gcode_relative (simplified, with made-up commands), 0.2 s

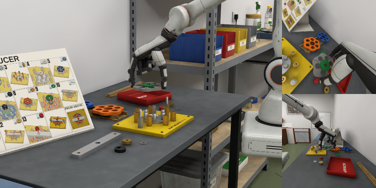R 560 -50 105, -2 1 -100, 100 -5 -2, 71, tips 22 2 177, 21 125 178, 9 64 89, -15 60 80, -31 59 73. Base. Camera 159 1693 501, 23 -94 -24, -97 -24 0

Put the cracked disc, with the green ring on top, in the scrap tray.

G91 G1 X12.2 Y-31.4 Z-5.7 A0.3 B-0.1 C4.1 S56.0
